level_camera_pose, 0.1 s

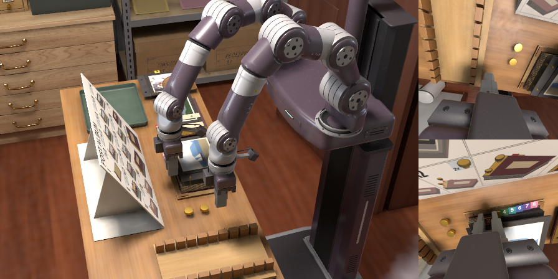R -89 1208 1355, 1 100 0, -26 1 96, 18. L 49 1162 1174, 0 100 1, -26 -1 96, 0. Base. Camera 2129, 1 63 78, 100 -2 0
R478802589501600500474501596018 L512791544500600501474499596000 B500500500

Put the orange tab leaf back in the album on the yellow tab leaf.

R478804589502600501474500596010 L512791544500600501474500596003
